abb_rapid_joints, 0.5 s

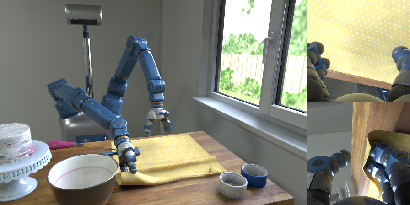R joints -19 92 20 31 -115 30 -94, 784 142 61, 90 10 -42, -42 -4 -91, 22, tips 0 -23 116, 15 22 117, -15 22 117. L joints -4 27 -26 106 -9 35 100, 477 326 82, 15 1 -99, 36 -93 5, 100, tips 0 62 116, 15 -60 117, -15 -60 117. Torso joints 199. Camera 1453 34 469, -94 26 -23, 26 96 1
T_ROB_R: MoveAbsJ [-19.1,92.2,19.7,30.8,-114.9,30.5,-93.7], vmax, fine, tool0;
T_ROB_R: g_MoveTo 21.9;
T_ROB_R: Set_thumb [0.0,-22.7,115.7];
T_ROB_R: Set_index [15.3,21.9,117.4];
T_ROB_R: Set_middle [-15.1,21.7,117.4];
T_ROB_L: MoveAbsJ [-4.4,27.2,-25.7,105.9,-9.2,34.5,99.5], vmax, fine, tool0;
T_ROB_L: g_MoveTo 99.6;
T_ROB_L: Set_thumb [0.0,62.2,116.0];
T_ROB_L: Set_index [15.4,-60.3,117.1];
T_ROB_L: Set_middle [-14.7,-59.7,117.2];
Set_torso [199.5];

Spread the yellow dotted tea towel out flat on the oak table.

T_ROB_R: MoveAbsJ [-19.1,92.1,19.7,30.9,-115.0,30.5,-93.6], vmax, fine, tool0;
T_ROB_R: g_MoveTo 21.7;
T_ROB_R: Set_thumb [0.0,-22.8,115.7];
T_ROB_R: Set_index [15.6,22.0,117.3];
T_ROB_R: Set_middle [-15.2,21.8,117.4];
T_ROB_L: MoveAbsJ [-4.9,26.8,-23.8,112.3,-14.8,36.2,89.4], vmax, fine, tool0;
T_ROB_L: g_MoveTo 99.7;
T_ROB_L: Set_thumb [0.0,61.8,115.4];
T_ROB_L: Set_index [15.4,-60.4,117.0];
T_ROB_L: Set_middle [-14.7,-60.0,117.2];
